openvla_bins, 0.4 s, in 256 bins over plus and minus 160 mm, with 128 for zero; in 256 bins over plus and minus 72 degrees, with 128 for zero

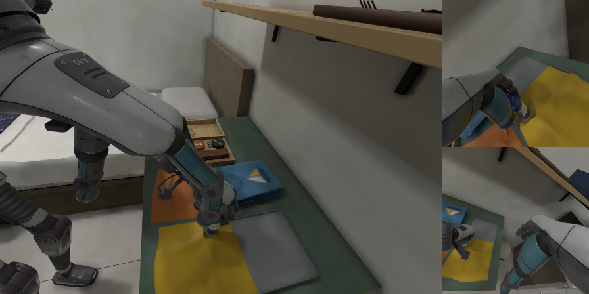R -89 58 241, -8 81 59, 99 10 0, 119, tips 21 -14 152, 30 130 154, 6 130 155. L -18 204 593, -9 80 60, -100 -6 -7, 29, tips 21 -33 153, 34 -82 155, 9 -81 155. Base. Camera 590, 8 -80 -59

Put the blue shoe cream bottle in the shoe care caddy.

128 128 128 128 128 128 255 128 128 128 128 128 128 128 128 128 129 111 115 128 128 128 28 128 125 128 128 132 127 128 131 127 128 128 128
